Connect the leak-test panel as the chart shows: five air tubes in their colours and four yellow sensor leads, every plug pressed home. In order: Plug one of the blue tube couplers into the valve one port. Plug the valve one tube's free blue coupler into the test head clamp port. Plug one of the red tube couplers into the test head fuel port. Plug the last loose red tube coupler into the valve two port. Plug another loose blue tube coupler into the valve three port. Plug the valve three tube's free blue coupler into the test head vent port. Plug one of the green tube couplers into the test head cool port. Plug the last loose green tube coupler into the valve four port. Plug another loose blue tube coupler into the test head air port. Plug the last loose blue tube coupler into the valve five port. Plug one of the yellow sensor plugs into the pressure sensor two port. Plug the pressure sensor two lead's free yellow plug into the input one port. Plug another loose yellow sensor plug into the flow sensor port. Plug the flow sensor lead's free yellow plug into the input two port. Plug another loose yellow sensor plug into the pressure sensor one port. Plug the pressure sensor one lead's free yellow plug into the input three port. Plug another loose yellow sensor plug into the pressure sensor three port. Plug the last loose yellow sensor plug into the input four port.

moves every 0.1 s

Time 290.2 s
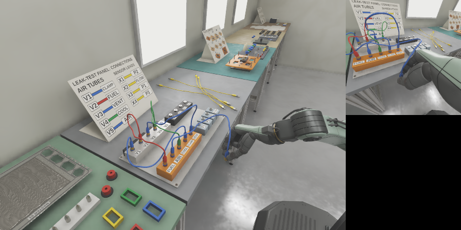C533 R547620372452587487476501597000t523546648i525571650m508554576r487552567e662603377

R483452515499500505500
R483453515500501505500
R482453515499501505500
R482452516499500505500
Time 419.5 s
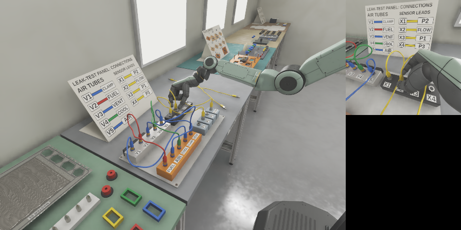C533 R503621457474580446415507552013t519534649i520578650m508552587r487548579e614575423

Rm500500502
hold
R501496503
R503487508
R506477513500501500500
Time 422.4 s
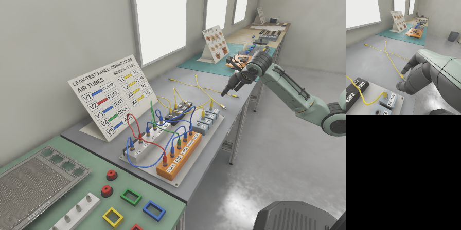C533 R564606463457587525551501586017t519531649i521581650m508552590r487548580e646600390

R505524509500518498500
R505524509500518499500
R506523510500519499500
R506523510499519499500
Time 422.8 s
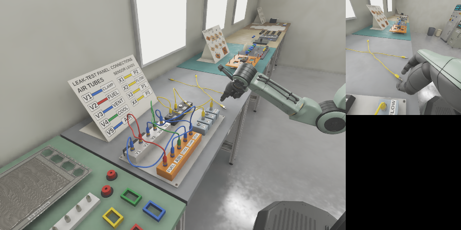C533 R567617468467587536574500568017t519531649i521581650m508552590r487548580e641599392

R505523510499519499500
R505523510499518499500
R504522510499517499500
R504518508499514499500
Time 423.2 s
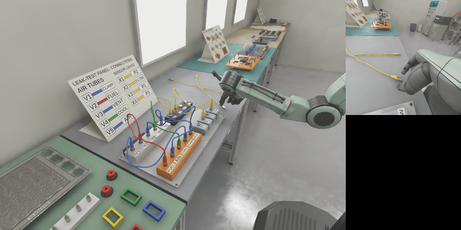C533 R569626472478588542588500548017t519531649i521581650m508552590r487548580e634595396

R503511505500509499500
R502506503500505499500
hold
hold
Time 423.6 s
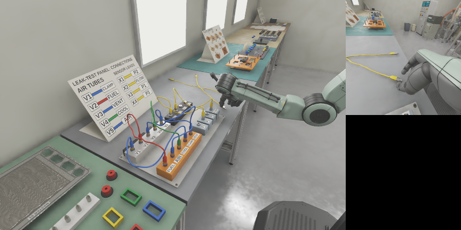C533 R571629474483588544592499539017t519531649i521581650m508552590r487548580e631594398

R498506511500502501500
R497512520500503501500
R497514519499502500500
R497512512500501500500
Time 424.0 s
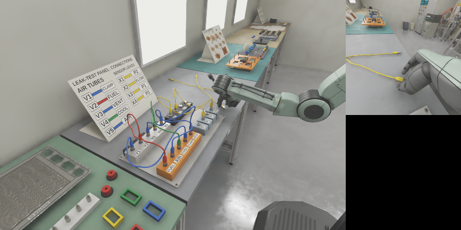C533 R569635481484588544593499536017t519531649i521581650m508552590r487548580e628592401

R499507505
R500502501500500500500
hold
Rt499502500i500498500
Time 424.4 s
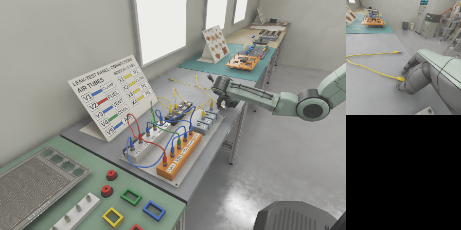C533 R569635481484588544593499536017t520531649i521581650m508552590r487548580e627591402

Rt499505500i500495500
hold
Rt499505500i500495500
Rt499504500i500495500
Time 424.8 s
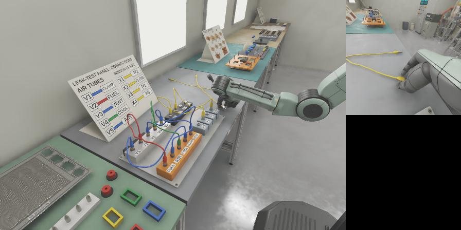C533 R569635481484588544593500536009t520535649i521575650m508552590r487548580e627591402

Rt499504500i501495500
Rt499505500i501495500
Rt499505500i501495500
Rt499505500i500495500
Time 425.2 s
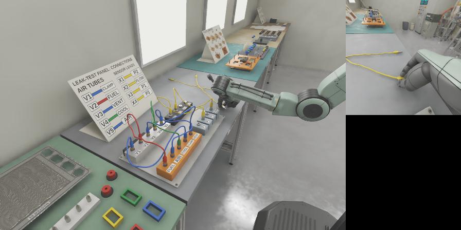C533 R569635481483588544593500536002t521540649i522569650m508552590r487548580e627591402

Rt499506500i500495500
Rt499506499
Rt499504498i501496498m500500499
Rt499506497i501494497m500500496r500500497
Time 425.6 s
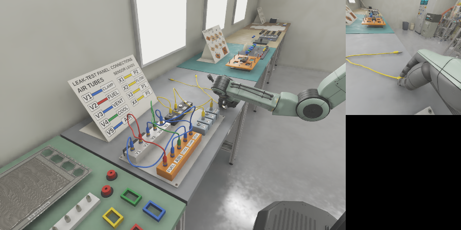C533 R569635481484588544593500536000t521542649i522567651m508552590r487548580e627591402

Rr500500496
Rt500508498i501493498m500500496
Ri501494499m500500496r500500497
Rm500500496r500500497
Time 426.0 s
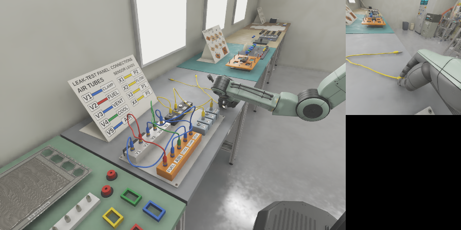C533 R569636481484588544593499536000t521542649i522567650m508552583r487549575e627591402

hold
Rm500500497r500501497
hold
hold
R504500499500495500500m500501499r500501498
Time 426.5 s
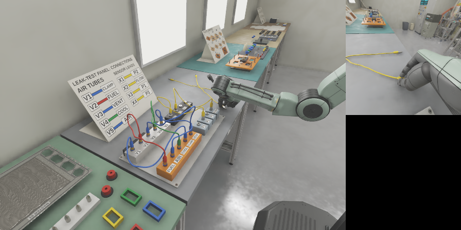C533 R569635481483588544593499537000t521542649i522567650m508552580r487550571e627591402

R507501499500489500500
R510501499500486500500
R511501498500484500500
R511501498500483500500
